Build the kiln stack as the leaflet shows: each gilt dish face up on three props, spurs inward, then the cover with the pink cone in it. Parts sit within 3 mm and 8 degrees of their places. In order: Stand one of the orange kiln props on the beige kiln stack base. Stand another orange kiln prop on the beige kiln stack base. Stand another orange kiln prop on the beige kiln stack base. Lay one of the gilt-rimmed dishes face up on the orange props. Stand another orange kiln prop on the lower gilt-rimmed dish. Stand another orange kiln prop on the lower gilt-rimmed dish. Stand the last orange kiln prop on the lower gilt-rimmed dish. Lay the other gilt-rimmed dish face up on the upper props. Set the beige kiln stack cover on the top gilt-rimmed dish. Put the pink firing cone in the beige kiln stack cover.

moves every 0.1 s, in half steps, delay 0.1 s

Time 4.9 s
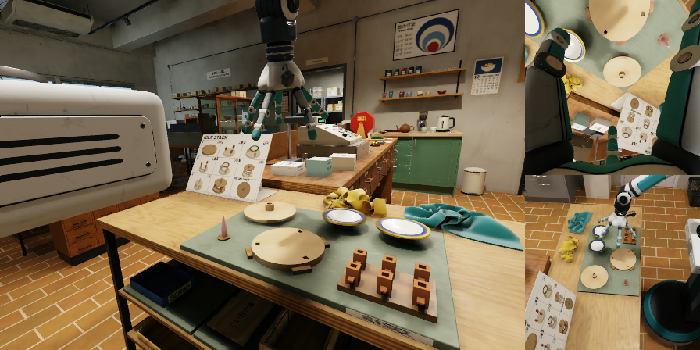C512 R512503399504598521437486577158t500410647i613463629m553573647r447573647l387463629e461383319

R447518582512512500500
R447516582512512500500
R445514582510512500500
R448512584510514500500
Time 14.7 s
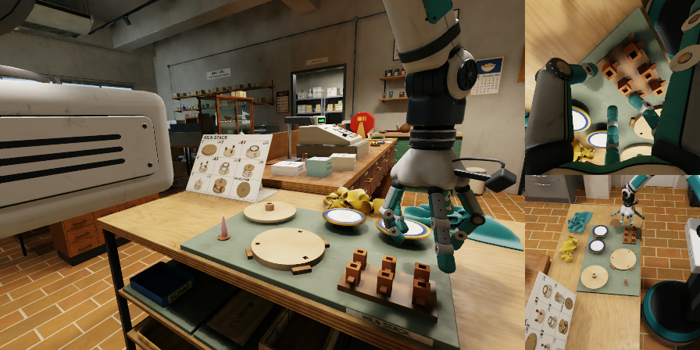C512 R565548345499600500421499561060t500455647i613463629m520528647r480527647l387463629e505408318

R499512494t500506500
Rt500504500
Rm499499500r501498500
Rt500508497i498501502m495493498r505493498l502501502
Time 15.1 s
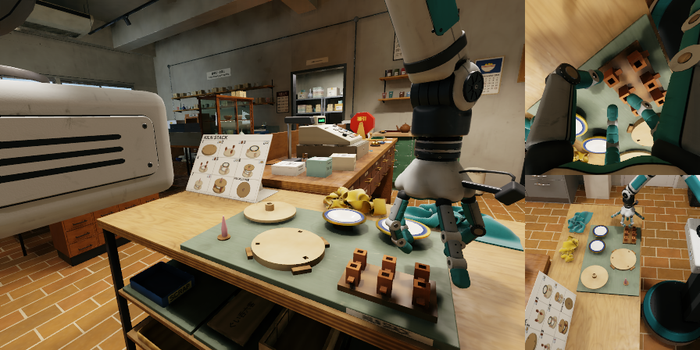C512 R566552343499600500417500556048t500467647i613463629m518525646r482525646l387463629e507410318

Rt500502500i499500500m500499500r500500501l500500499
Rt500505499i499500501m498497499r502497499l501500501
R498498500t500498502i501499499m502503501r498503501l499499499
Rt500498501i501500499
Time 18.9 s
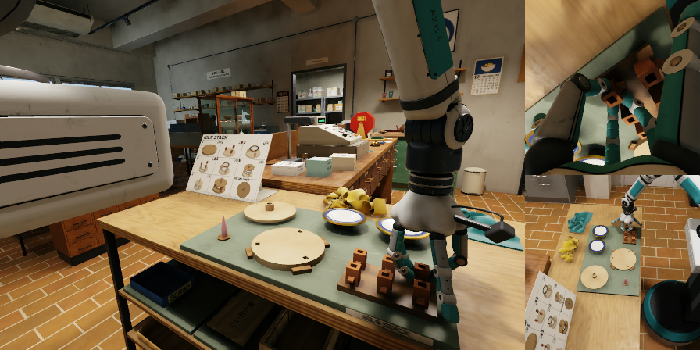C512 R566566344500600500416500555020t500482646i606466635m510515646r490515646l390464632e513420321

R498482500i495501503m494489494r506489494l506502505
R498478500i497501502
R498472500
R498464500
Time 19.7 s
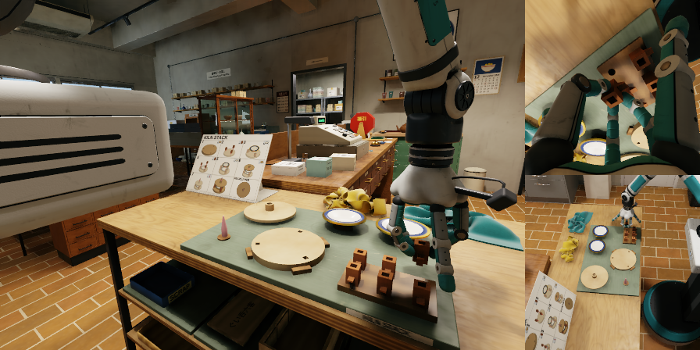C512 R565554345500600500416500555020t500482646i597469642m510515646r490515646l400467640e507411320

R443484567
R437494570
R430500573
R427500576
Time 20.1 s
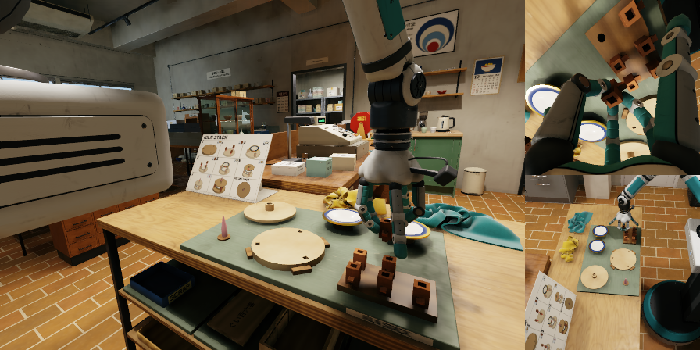C512 R554550359500600500416500555020t500482646i598468641m510515646r490515646l402468641e500407326

R427498578502502500500
R433498579
R435496578
R436496576
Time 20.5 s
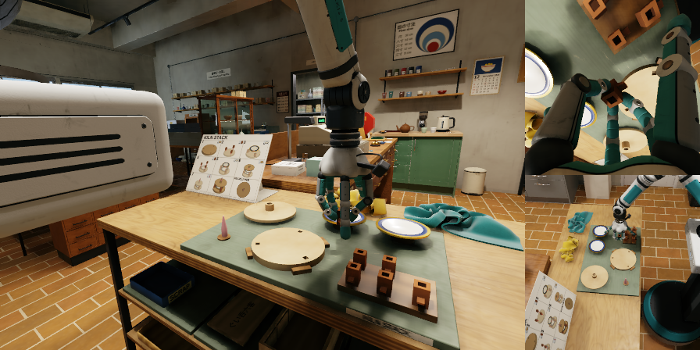C512 R539550376501600500417501555020t500482646i598468641m510515646r490515646l402468641e492406335

R439496570m496488494r504487493
R444502565500500502500
R454516555
R464532540
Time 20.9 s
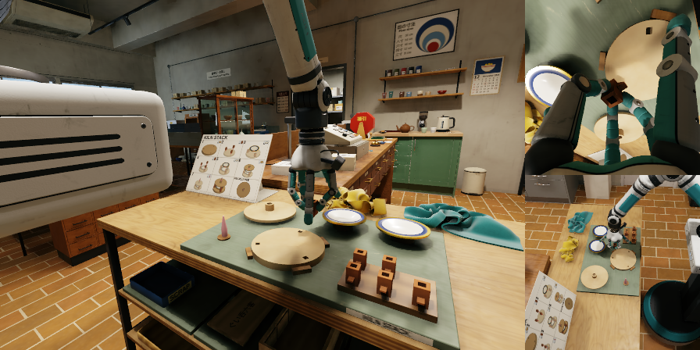C512 R526550392500600500417501556020t500482646i598468641m510515646r490515646l402468641e485407343

R480538523
R490538508
R500530498
R503520496
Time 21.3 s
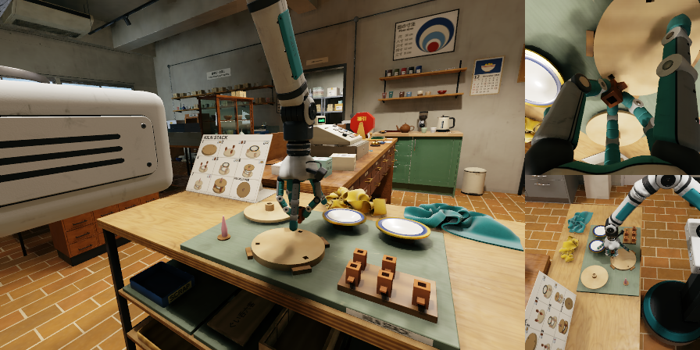C512 R521557398500600499417500555020t500482646i598468641m510515646r490514646l402468641e485413349

R503512496
R500506498
R500504498
hold
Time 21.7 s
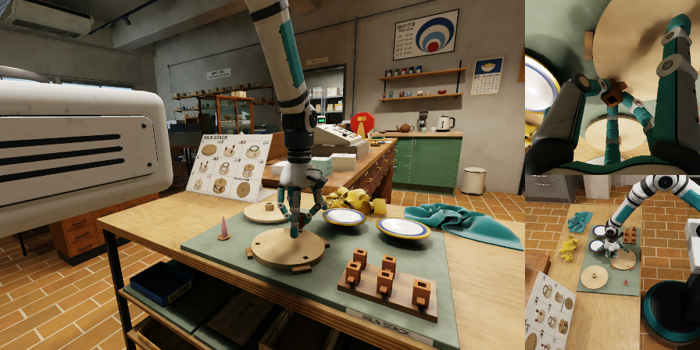C512 R521561398500600500417500556020t500482646i598468641m510515646r490514646l402468641e486415350

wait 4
R501498496
Rm497488494
hold
hold
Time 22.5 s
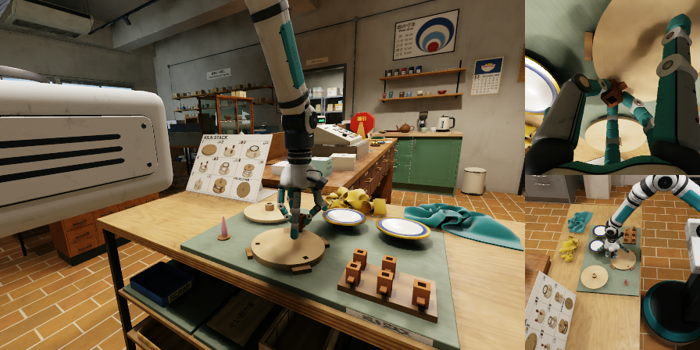C512 R521562398500600500417500556020t500482646i598468641m510514646r490514646l402468641e486415351

R500498498500500498500
hold
hold
R500500498
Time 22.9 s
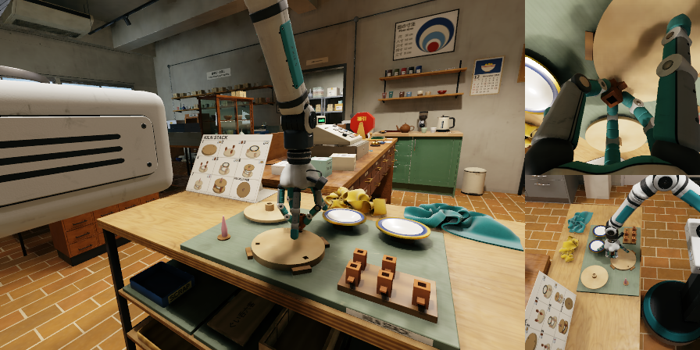C512 R521562398501600500417501556020t500482646i598468641m511514646r490514646l402468641e486415351

R500502498
R501504496
R501504496
hold
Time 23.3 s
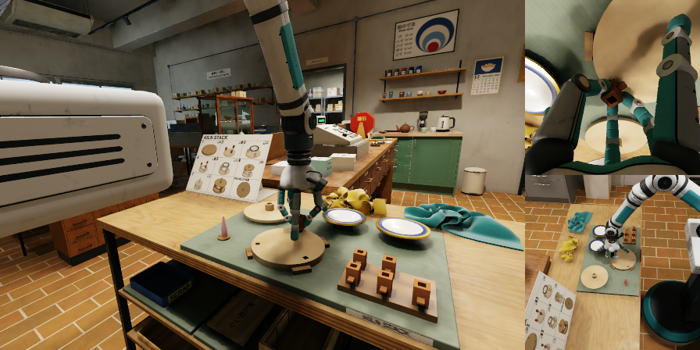C512 R521563398501600500417501556020t500482646i598468641m511514646r490514646l402468641e486416351

R500500498r503487493
R500500498
hold
R500500498
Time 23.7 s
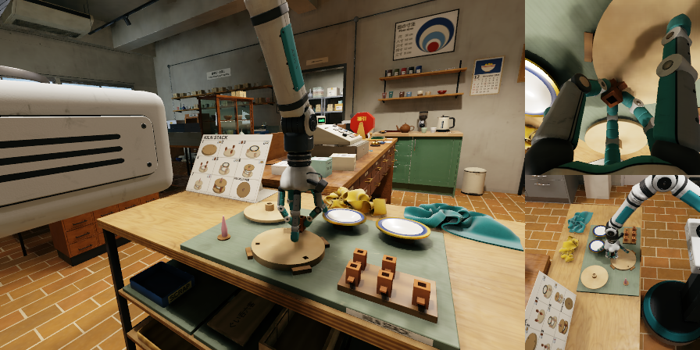C512 R521563398501600500417501556020t500482647i598468641m510514646r489514646l402468641e487416351

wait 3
R500496498
hold
R498496500
R498496500t500516491m498488495
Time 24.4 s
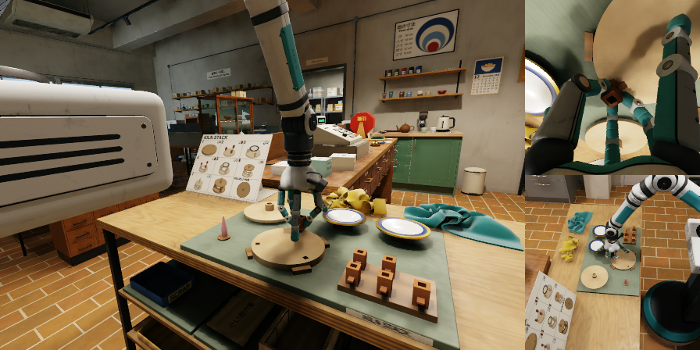C512 R521563398501600500417501556020t500482647i598468641m510514646r489514646l402468641e487416351

hold
hold
hold
R498500498
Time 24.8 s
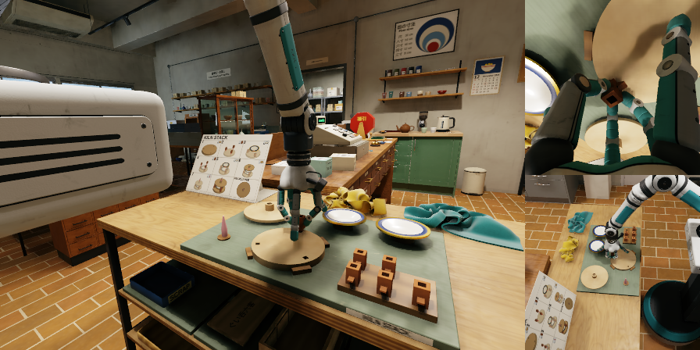C512 R521563398501600500417501556020t500482647i598468641m511514646r490514646l402468641e486416351

R498504498
R498504498
R498504498
R498504498r502487494
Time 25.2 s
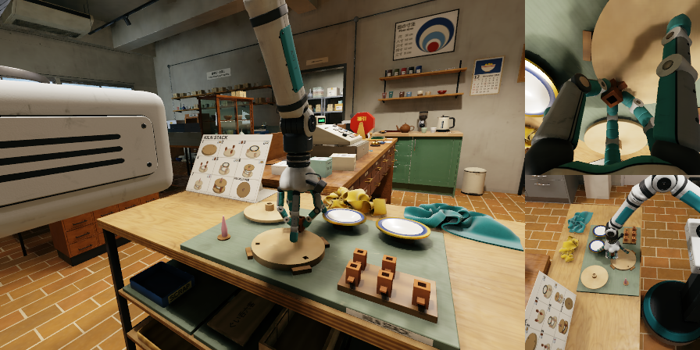C512 R521564398501600500417501556020t500482647i598468641m511514646r490514646l402468641e486417351

hold
R501500496
R501500496
hold
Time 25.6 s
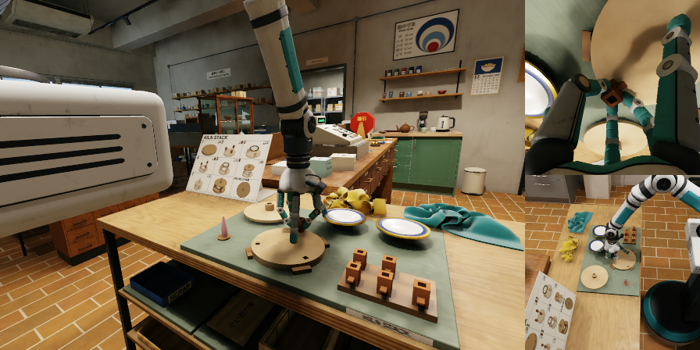C512 R521564398501600500417501556020t500482647i598468641m511514646r489514646l402468641e487417352

hold
Ri503499498l497499498
Rr502490495
Ri503499498l497499498
Ri503499498l497499498
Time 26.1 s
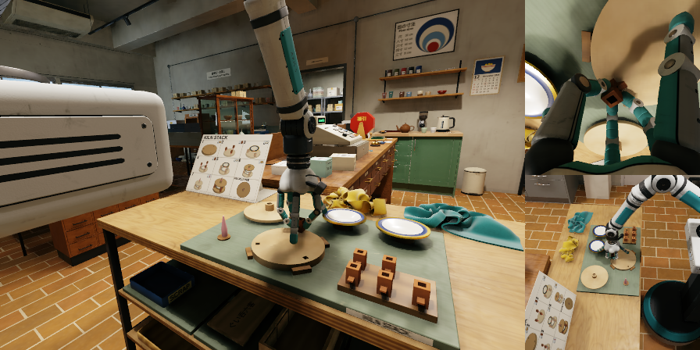C512 R521565398501600500417501556020t500482647i600467640m511514646r489514646l400467640e487417352

Ri503499498r502489495l497499498
Ri503499498l497499498
Ri503499498l497499498
Ri503499498l497499498
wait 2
R500500498
R500502500
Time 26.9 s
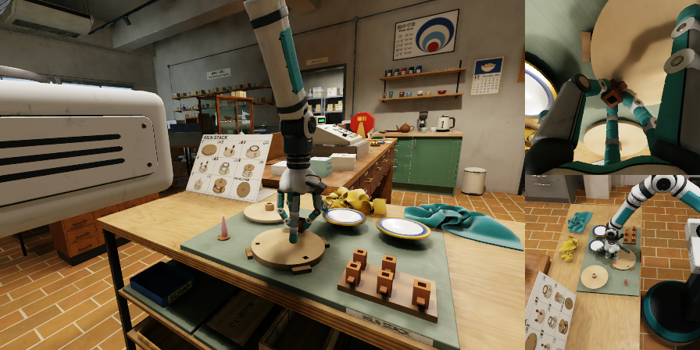C512 R521565398501600500417501556020t500482647i605466636m511514646r489514646l395466636e487417352

R500502500
R502502500
hold
hold
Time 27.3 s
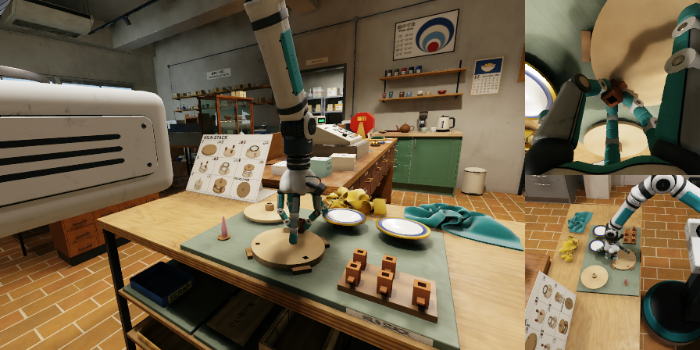C512 R521565398501600500417501556020t500482647i606466636m511514646r489515646l395466636e487418352

Rt500500498i503499497m502503500r498503500l497499497
Rt500495499
Rt500495499m502503500r497503500
Rt500494499i503499497m503503500r497503500l497499497
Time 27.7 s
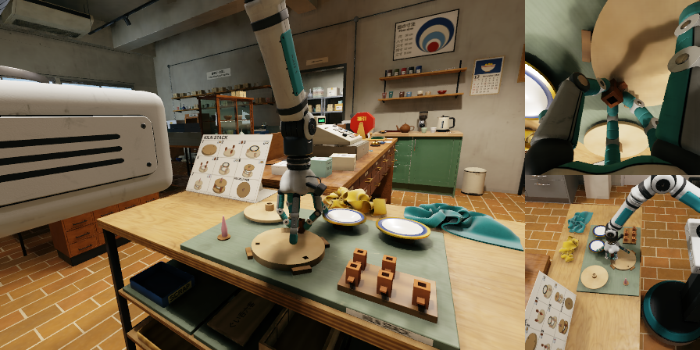C512 R521565398501600500417501556024t500480646i607465634m512516646r488517646l396466637e487418352

Rt500493500i503499497m503503500l497499497
R498498498t500492501m502503499r498503499
Rt500495502i502499497m502504500r498504500l497499498
Rt500498501m503504500r497504500
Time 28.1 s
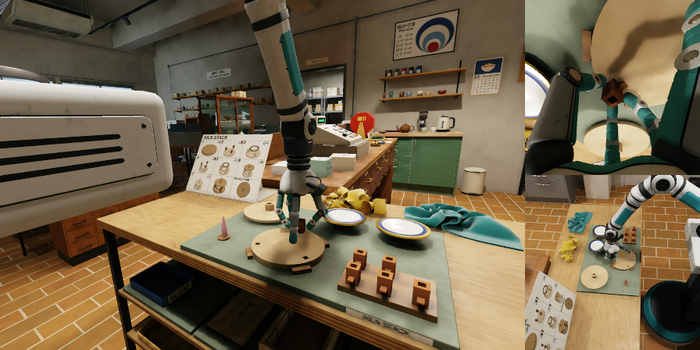C512 R521565398501600500417501556036t500471645i610464631m515519646r485519646l397467638e487418352

Rm503504501r497504501
Rl497499498
Rl497499497
Rl497499497
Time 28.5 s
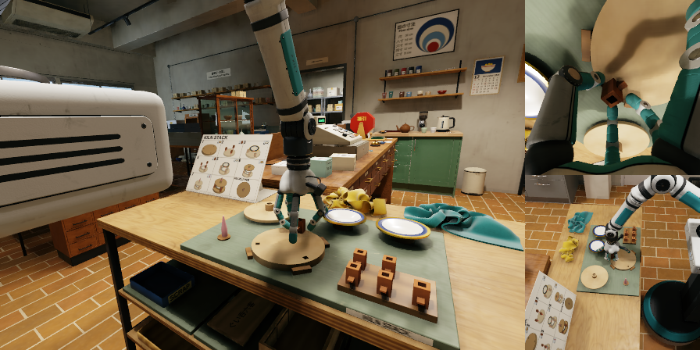C512 R521565399501600500417501556044t500469647i610464630m517524646r483524646l395466636e487418352

R500498498
R500492500l497499497
R500482500l497499497
R498474498l497499497
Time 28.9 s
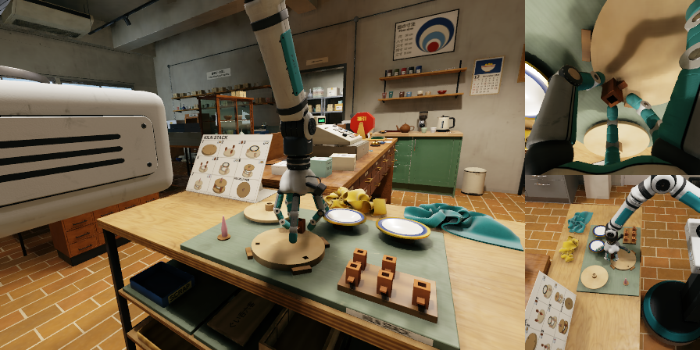C512 R521565399501600500417501556045t500469647i610464630m518524647r482524646l392465633e487418352

R499468496l497499497
R501462496
R503462494
R506468491
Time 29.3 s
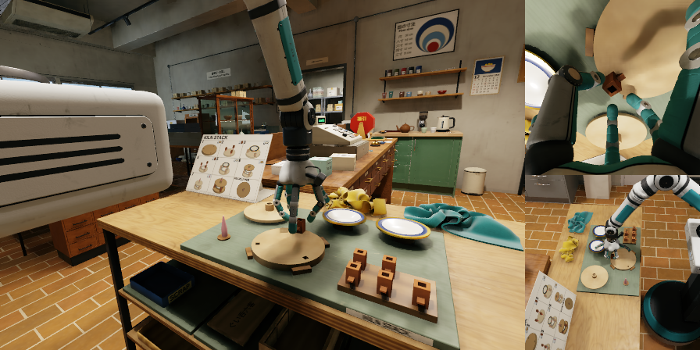C512 R521559399501600500417501556045t500469647i610464630m518524647r482524646l389464630e485413350

R506476487
R508484487
R506490489500502502500
R503494492
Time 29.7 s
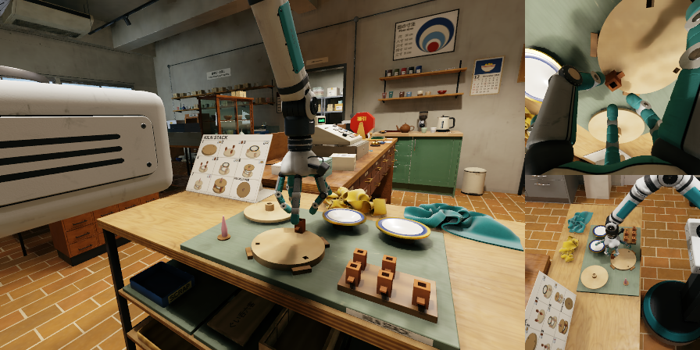C512 R522553397501600500417501555045t500469647i610464630m518524647r482524646l388464629e484410347

hold
hold
R509498481i499500502
R521496463
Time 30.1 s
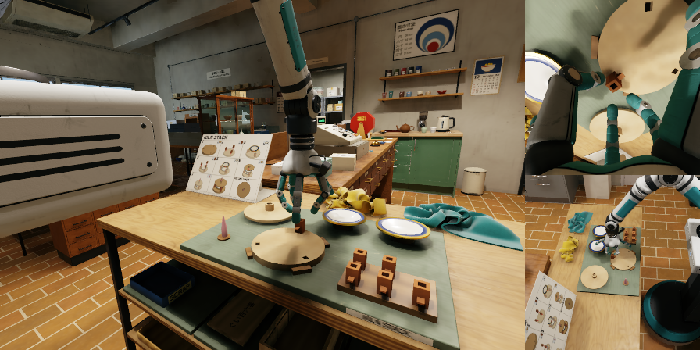C512 R522553396500600500417500556045t500469647i610464630m518524647r482524646l388464629e485409346

R532494445i500500501
R537492431i503500498
R543492420
R548492415
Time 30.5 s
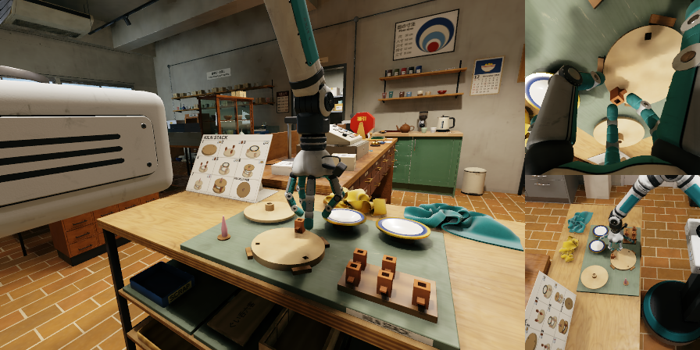C512 R528552386500600500417500556045t500469647i611464631m518524647r482524646l388464629e488407341

R550496413
R550496415
R547496417
R546496415
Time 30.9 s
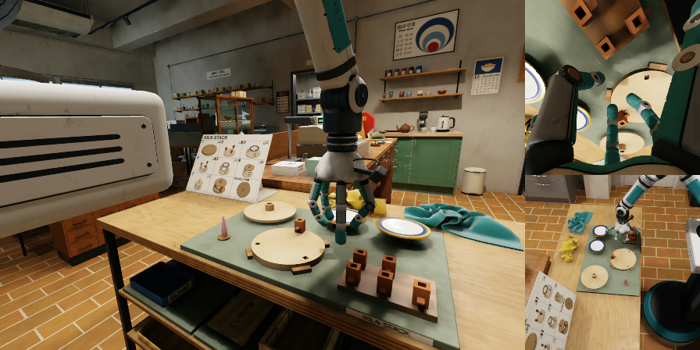C512 R538551370500600500417500556045t500469647i613464629m518524647r482524646l388464629e494405332

R544496412
R544498410
R546502411
R548506415
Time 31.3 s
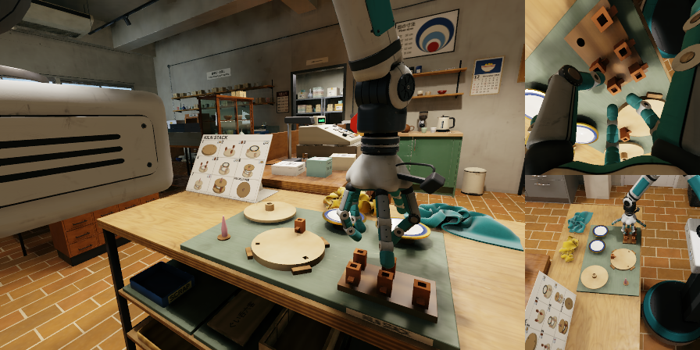C512 R549551350500600500417500556045t500469647i613464629m518524647r482524646l388464629e499404322

R541512428
R530518444
R516522466
R505522483
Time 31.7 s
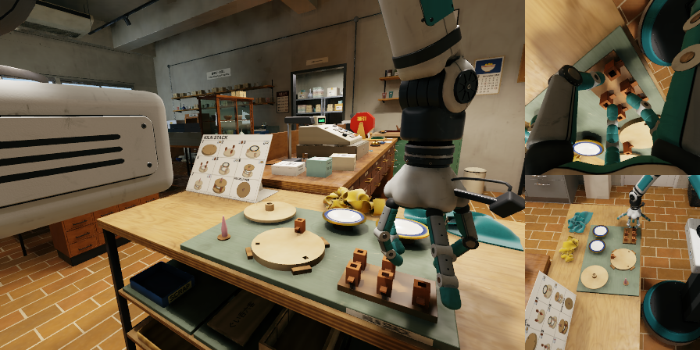C512 R559554334499600500417499556045t500469647i613464629m518524647r482524646l388464629e505406314

R499514494500502498500
hold
hold
hold
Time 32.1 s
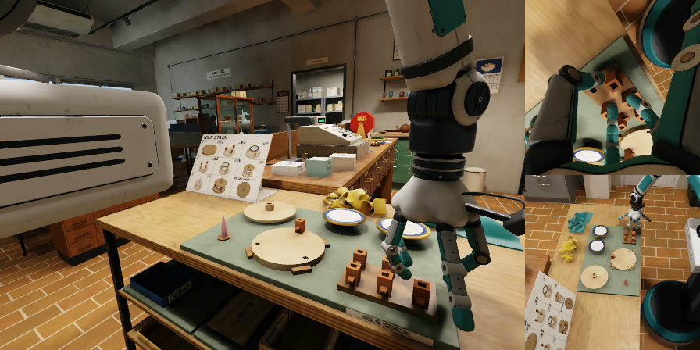C512 R560557332500600500418500557045t500469647i613464629m518524647r482524646l388464629e507409314

hold
hold
R498498500
R496498501
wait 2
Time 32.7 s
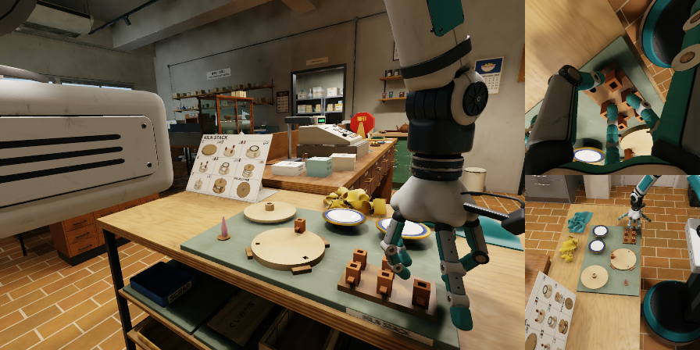C512 R559557333500600500418500557045t500469647i613464629m518524647r482524646l388464629e507408314

hold
R498502500
R498508500
R496514499
R494518499
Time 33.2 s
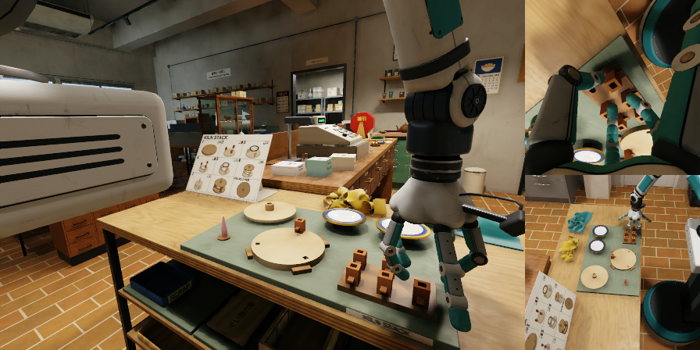C512 R559558333500600500418500557045t500469647i613464629m518524647r482524646l388464629e508409314

R496520499
R498520500
R500520500
R500516500
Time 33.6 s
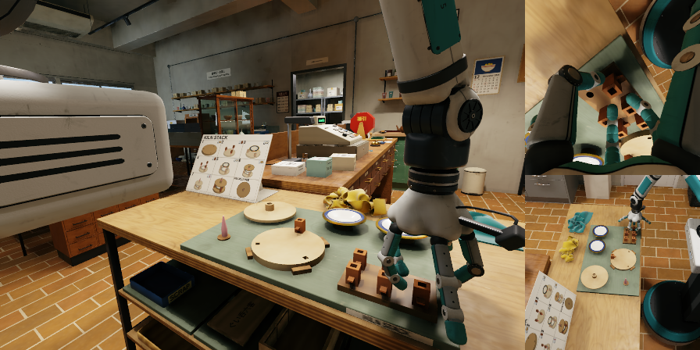C512 R559562333500600500418500557045t500469647i613464629m518524647r482524646l388464629e510412315

R498512500
R498508500
hold
hold
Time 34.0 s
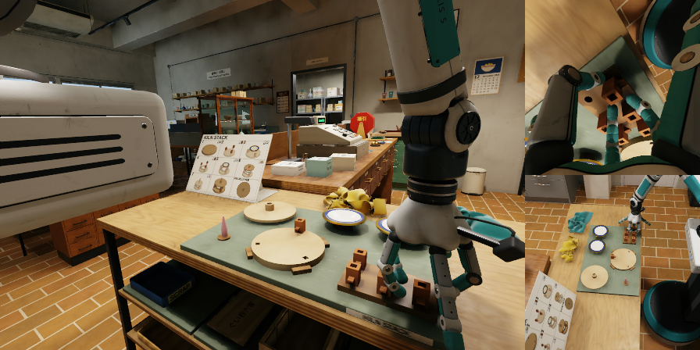C512 R559566333500600500418500557045t500469647i613464629m518524647r482524646l388464629e511414316

R498498498
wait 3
R498498498t500503500m498497500r502498500l499500500
R497496495t500505500m497496500r503496500
Rt500505500m497496500
R498498498t500505500m497496500r503496500
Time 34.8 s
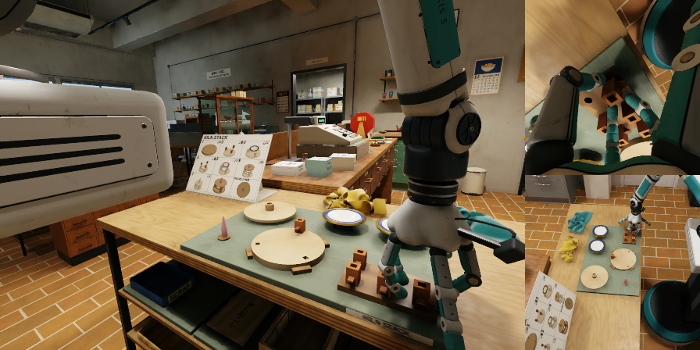C512 R559566332500600500418500557040t500472647i613464629m516522647r483523647l387463629e511414316

Rt500505500m497496500r503496500
Rt500505500m497496500r503496500
Rt500505500m497496500r503496500
Rt500505500m497496500r503496500
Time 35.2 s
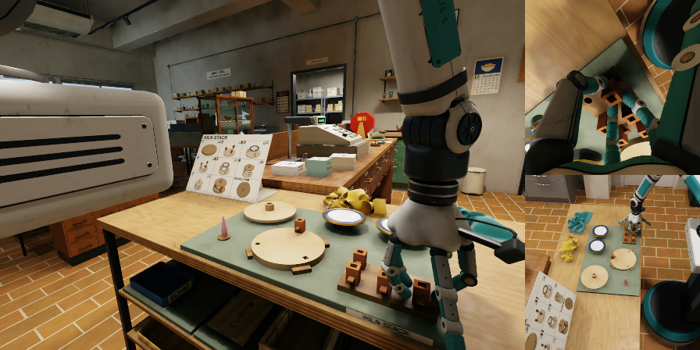C512 R559566332500600500418500557028t500478647i613464629m513518647r487518647l387463629e511414315

Rt500505500m497495500r503496500
Rt500503498i499500500m498497498r502498498
Rt500508495i497500502m495493495r504494496l502501502
Rt500514492i494501505m492490493r507490493l505502505
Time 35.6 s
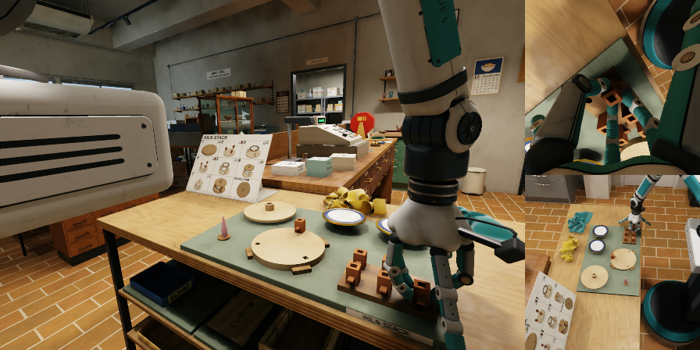C512 R559566332500600500418500557023t500481648i613464629m511516648r489516648l387463629e511414315

Rt500515491i494502505m492489492r507489493l507502506
R498492500i494502505m493489493l507502506
R496486499i494502505m494488493l506502505
R494480499i494502504l506502505
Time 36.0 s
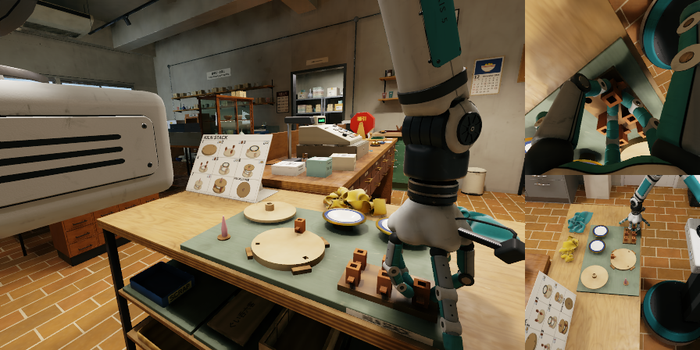C512 R559565332500600500418500557020t500482646i606465635m509515646r490515646l394466635e511414315

R494478499i494502504
R496470497i494502504r506489494
R498462498i493502504
R496450501500506502500i493502504l501500501
